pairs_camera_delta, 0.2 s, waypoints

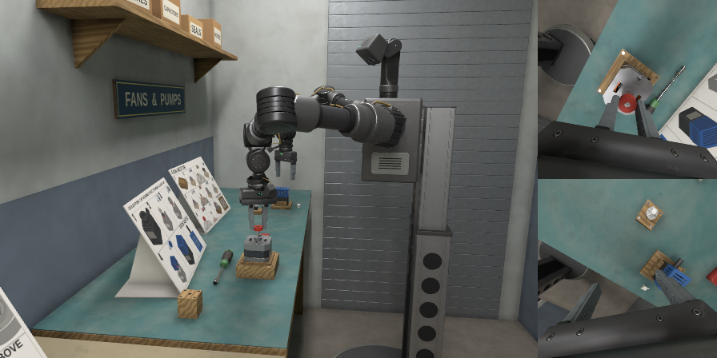R 79 -15 2014, 0 98 19, -63 -15 76, 94. L -34 147 1337, 0 98 18, -97 4 -24, 29. Base. Camera 1344, 0 -98 -19

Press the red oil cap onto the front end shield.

R: position x=+0 y=+0 z=+0 | L: position x=+0 y=+5 z=+1 rotation rx=+0.1 ry=+0.0 rz=+0.0 grip=-29 | base forward=+0 left=+0 turn_left=+0.0
